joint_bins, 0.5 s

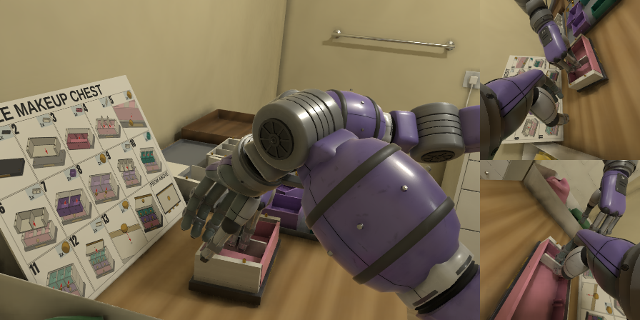R joints 103 4 -54 47 82 -66 -66, 665 71 68, 24 9 -97, -2 100 8, 0, tips 16 38 124, 24 53 126, 7 54 125, -10 42 58. L joints 86 29 -23 82 56 -81 -52, 673 206 129, 39 18 -90, -42 91 0, 36, tips 15 -21 124, 21 -73 125, 4 -72 125, -13 -72 121. Torso joints 331. Base. Camera 500 728 426, 24 -92 -32, -95 -28 9

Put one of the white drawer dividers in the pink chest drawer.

125 126 128 123 127 132 123 0 128 128 128 128 128 128 128 128 128 128 128 128 128 128 128 128 128 128 128 96 128 128 128 128 128 128 128 128 128 128 128 128 128 128 128 128
